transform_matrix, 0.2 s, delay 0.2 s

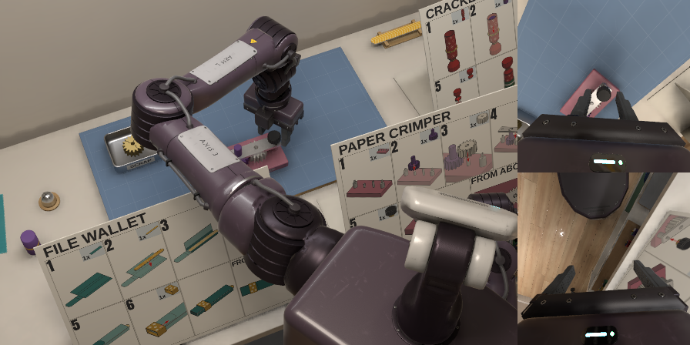R 373 42 912, 0 0 -100, 0 100 0, 110. L 418 508 885, 0 -1 -100, 9 -100 1, 46. Base. Camera -363 -91 2345, 40 33 -85, 61 -79 -2
right matrix: -1.000 0.000 -0.002 0.373 0.000 1.000 -0.002 0.042 0.002 -0.002 -1.000 0.912; gripper: 0.110
left matrix: 0.996 0.093 -0.002 0.418 0.093 -0.996 -0.006 0.508 -0.003 0.006 -1.000 0.885; gripper: 0.046
base: 0.000 0.000 0.000

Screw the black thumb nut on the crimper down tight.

right matrix: -1.000 0.000 -0.001 0.373 0.000 1.000 -0.001 0.042 0.001 -0.001 -1.000 0.912
left matrix: 0.995 0.095 -0.003 0.442 0.095 -0.995 -0.004 0.502 -0.003 0.004 -1.000 0.932
